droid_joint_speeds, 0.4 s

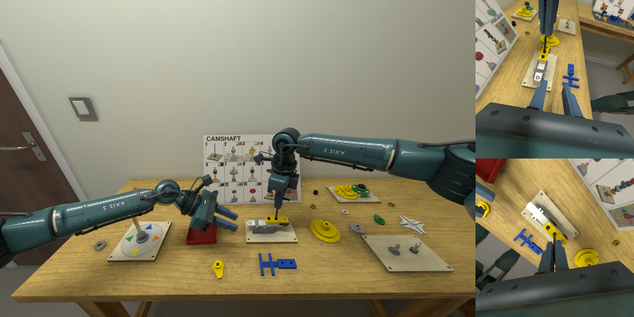R joints 101 31 -100 88 -80 87 -4, 501 -135 955, -2 -1 -100, 87 -50 -2, 4. L joints 74 43 -86 101 -58 41 -55, 457 8 925, 0 -85 -53, -100 0 0, 30. Torso joints 355. Base. Camera 121 -1 1313, 89 -1 -46, -1 -100 0

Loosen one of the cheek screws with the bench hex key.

[-0.02, 0.00, 0.00, 0.00, -0.02, -0.02, -0.08, 1.00, 0.00, 0.00, 0.00, -0.01, 0.00, 0.00, 0.00, 0.73, -0.001, 0.000, 0.000, 0.000]
